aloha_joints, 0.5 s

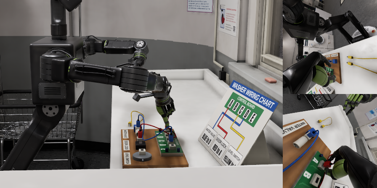R joints 87 26 -103 101 81 -36 -23, 464 36 932, 31 2 -95, -7 100 0, 10, tips 15 29 124, 15 64 126, 6 44 74, -10 40 67, -21 39 60. L joints 22 88 -22 108 136 -83 -132, 344 320 1033, 40 -41 -82, 72 69 0, 17, tips 15 -24 125, 15 -70 126, 7 -43 74, -10 -40 66, -22 -39 59. Torso joints 454. Base. Camera 375 -1820 1478, -1 98 -22, 100 1 0
[0.385, 1.532, -0.386, 1.882, 2.381, -1.449, -2.308, 0.18, 0.015, -0.024, 0.125, 0.015, -0.070, 0.126, 0.007, -0.043, 0.074, -0.010, -0.040, 0.066, -0.022, -0.039, 0.059, 1.525, 0.462, -1.804, 1.760, 1.411, -0.621, -0.393, 0.10, 0.015, 0.029, 0.124, 0.015, 0.064, 0.126, 0.006, 0.044, 0.074, -0.010, 0.040, 0.067, -0.021, 0.039, 0.060, 0.454, 0.000, 0.000, 0.000]

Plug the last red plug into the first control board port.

[0.385, 1.532, -0.386, 1.881, 2.380, -1.449, -2.308, 0.18, 0.016, -0.024, 0.125, 0.015, -0.070, 0.126, 0.007, -0.043, 0.075, -0.010, -0.040, 0.066, -0.021, -0.039, 0.059, 1.524, 0.461, -1.805, 1.759, 1.411, -0.621, -0.394, 0.04, 0.015, 0.037, 0.124, 0.015, 0.066, 0.125, 0.006, 0.044, 0.074, -0.010, 0.040, 0.067, -0.021, 0.039, 0.060, 0.454, 0.000, 0.000, 0.000]
